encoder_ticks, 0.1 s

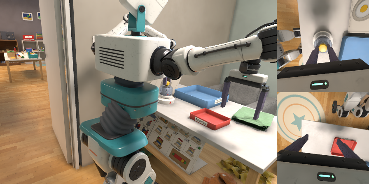R joints 24 111 -22 125 -72 83 -146, 300 -420 163, 0 0 -100, 14 99 0, 128. L joints 124 16 -129 93 -55 65 151, 471 89 139, 0 0 -100, 100 7 0, 36. Torso joints 330. Base. Camera -518 -610 460, 68 66 -32, 71 -70 5
2325,3307,1801,3474,1228,2988,390,128,3462,2231,583,3103,1423,2790,3765,36,330,0,0,2048

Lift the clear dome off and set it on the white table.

2329,3310,1796,3475,1229,2985,388,128,3474,2232,585,3102,1433,2799,3788,0,330,0,0,2048
